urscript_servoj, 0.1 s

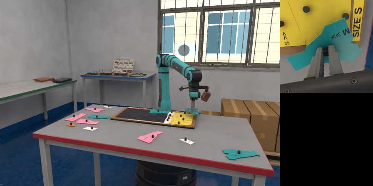R joints -34 -13 116 0 78 -65, 437 256 71, -1 1 -100, -99 -15 0, 11. Base. Camera 1852 340 477, -93 -31 -21, -31 95 0
servoj([-0.5940, -0.2303, 2.0175, 0.0076, 1.3540, -1.1310])
rq_move(231)
set_base([0.000, 0.000, 0.0000])

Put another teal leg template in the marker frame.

servoj([-0.4571, -0.2722, 2.0498, 0.0003, 1.3660, -0.7166])
rq_move(255)
